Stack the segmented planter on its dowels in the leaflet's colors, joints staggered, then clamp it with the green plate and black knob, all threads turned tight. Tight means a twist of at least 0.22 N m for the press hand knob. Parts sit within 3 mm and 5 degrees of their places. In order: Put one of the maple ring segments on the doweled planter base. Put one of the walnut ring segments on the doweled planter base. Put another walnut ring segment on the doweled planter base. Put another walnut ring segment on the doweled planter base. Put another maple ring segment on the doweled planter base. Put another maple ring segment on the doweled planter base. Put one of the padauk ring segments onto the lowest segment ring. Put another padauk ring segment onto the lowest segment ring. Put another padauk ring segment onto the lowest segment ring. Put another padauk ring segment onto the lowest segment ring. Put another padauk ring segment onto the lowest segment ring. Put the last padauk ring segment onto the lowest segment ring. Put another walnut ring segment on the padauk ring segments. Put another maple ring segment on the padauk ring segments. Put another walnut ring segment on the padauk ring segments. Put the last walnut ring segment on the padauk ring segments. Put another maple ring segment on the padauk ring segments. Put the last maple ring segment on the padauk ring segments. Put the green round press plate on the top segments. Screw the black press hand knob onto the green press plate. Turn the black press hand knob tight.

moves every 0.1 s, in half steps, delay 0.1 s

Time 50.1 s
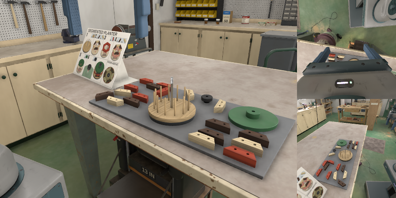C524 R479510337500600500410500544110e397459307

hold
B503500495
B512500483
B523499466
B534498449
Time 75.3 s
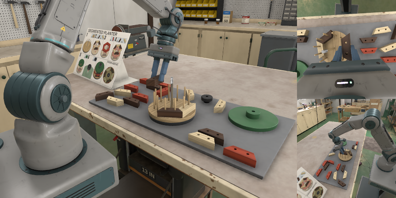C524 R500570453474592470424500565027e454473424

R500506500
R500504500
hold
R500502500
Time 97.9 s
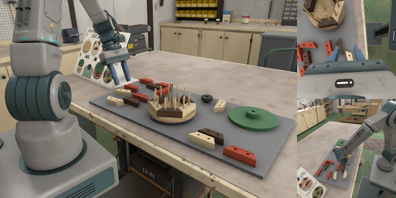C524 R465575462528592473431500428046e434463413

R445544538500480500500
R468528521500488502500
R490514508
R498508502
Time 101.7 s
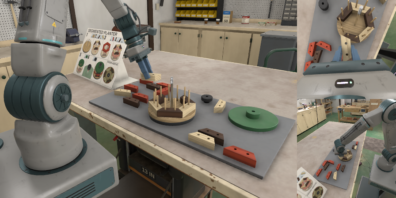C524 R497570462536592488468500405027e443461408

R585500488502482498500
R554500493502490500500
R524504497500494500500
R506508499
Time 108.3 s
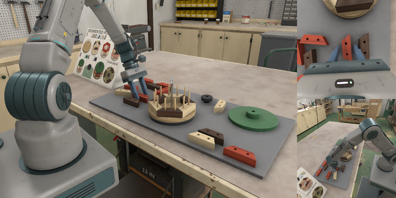C524 R484598478529592474434500425046e441481437

hold
hold
R500498500
R500486500
R500468500
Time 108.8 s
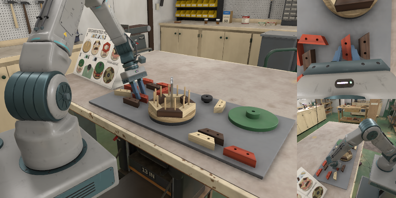C524 R484598478529592474434500425027e441481437

R502438498500502500500
R506412491500510500500
R514394470500528500500
R523394446498550500500
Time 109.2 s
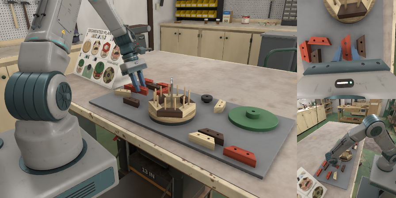C524 R484587477528592474432500427027e441475431

R534414419498574500500
R544442399498592500500
R545476396498594500500
R541500405498586500500e525494484
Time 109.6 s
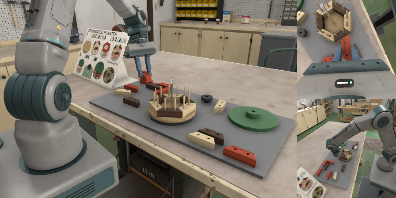C524 R491569461513592464405500468027e444468420

R528510431498564500500
R517508457500540500500
R508510480500520500500
R505510493
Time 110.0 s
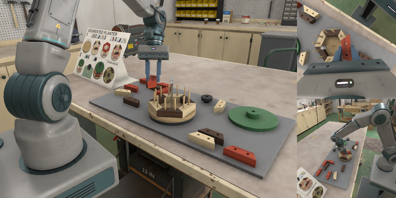C524 R497569446494592462401499515027e448467417

R500508500
R498506500
R500504500
hold
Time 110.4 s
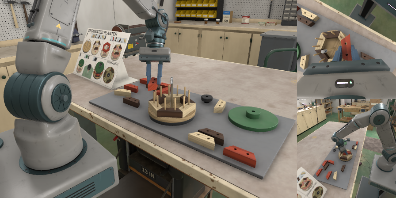C524 R497571445493592462402500518027e449467418

R500502502
R500502500
hold
hold
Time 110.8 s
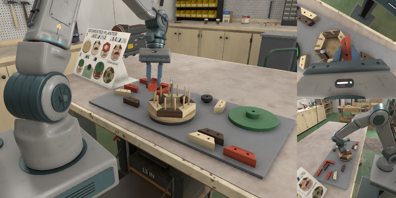C524 R497572446493592462402500518027e449467418

hold
R502502500
R504506499
R504508499
R502512500
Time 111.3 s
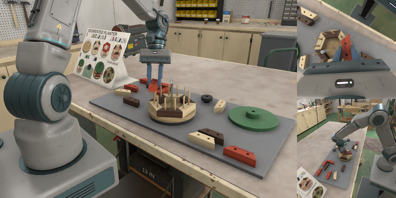C524 R498573445493592462402500518027e450468418

R500516498
R500520498
R500532500
R500542500
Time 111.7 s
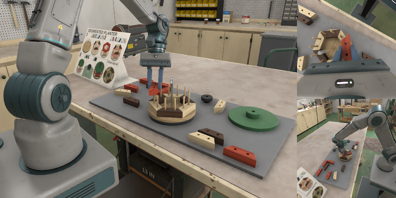C524 R498576445493592462402500518027e450469420

R500544500
R500538500
R500526500
R500512500
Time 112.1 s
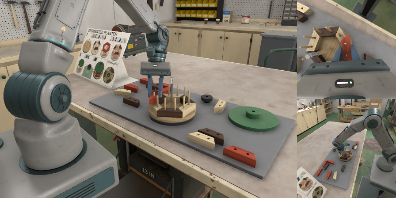C524 R498585445493592462402500518027e453472424

R500504500
hold
hold
R500500500
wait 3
R500500500500500500511
hold
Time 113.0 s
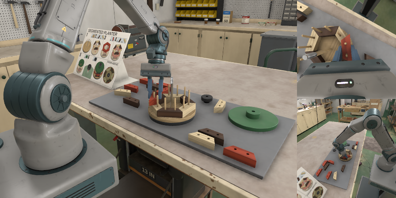C524 R498586445493592462402500518027e453473424

hold
hold
R500490500
R500464500
R500442498
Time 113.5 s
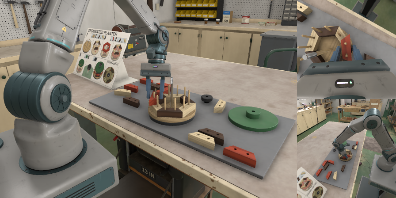C524 R498585445493592462402500518038e453473424

R500430498
R501440506
R504468520500508500500
R507492541498520500500
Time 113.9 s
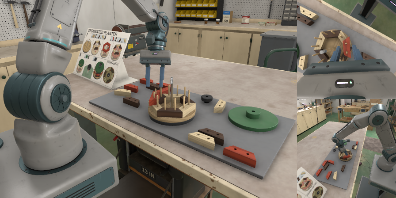C524 R498572446493592462402500518038e450468418

R512502573498534500500
R513506599500546500504
R515518617500556500500
R516534621500558500504
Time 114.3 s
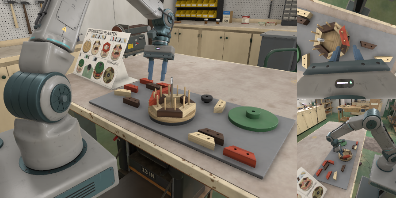C524 R500571460485592464408500540042e454475427

R517550617500554500500
R515554599500546500500
R509546570500534500500
R504530540502520500500
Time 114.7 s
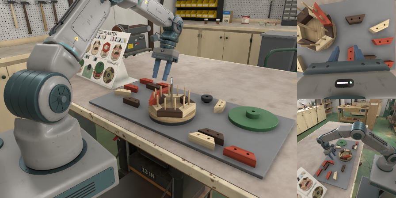C524 R504580483472592472430501571046e463494441

R501516516502510500500
R501508504
hold
hold
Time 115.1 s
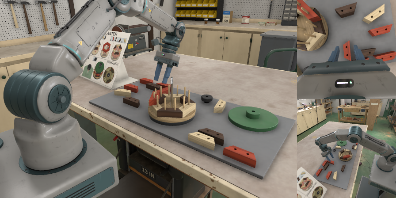C524 R504584489470592475437500578046e466499444

hold
R502514498500498500494
R502528498500498500491
R502542498
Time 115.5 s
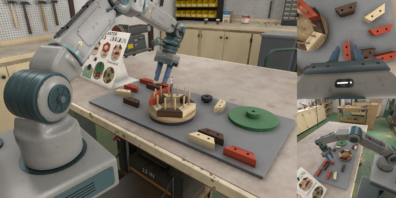C524 R505585489470592475436500577040e466499444

R502548498502500500500e499520513
R502546498
R500538500
R500524500
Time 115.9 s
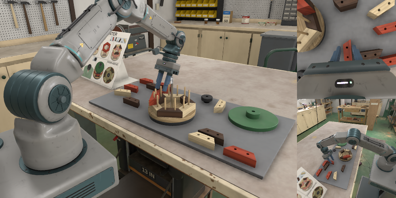C524 R505595488470592475436500577037e466504446

R500514500500500500481
hold
hold
hold
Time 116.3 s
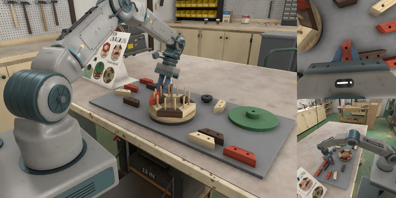C524 R505598488470592475436500577027e467505447

R500500500
R500490500
R500474500
R500446500
R500422498
